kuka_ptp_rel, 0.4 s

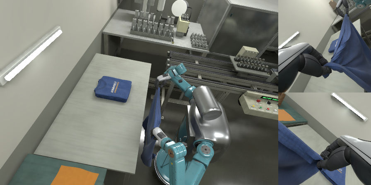R joints 101 44 -30 127 82 -114 63, 424 -189 388, 15 17 -97, 97 16 17, 0, tips 16 35 126, 22 51 126, 6 50 127. L joints 87 61 -20 118 106 -88 10, 421 231 388, 19 -24 -95, -61 74 -30, 0, tips 16 -40 125, 20 -52 125, 6 -48 126. Torso joints 230. Base. Camera 548 682 1219, 1 -69 -73, -98 -15 13

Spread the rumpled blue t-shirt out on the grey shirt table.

R: PTP_REL {A1 -0.08, A2 0.19, A3 0.26, A4 0.58, A5 0.17, A6 -0.04, A7 0.29}
R: GRIP(0.0)
L: PTP_REL {A1 -0.45, A2 0.04, A3 0.68, A4 0.62, A5 -0.09, A6 0.09, A7 0.26}
SET_torso({t1 -3.9})
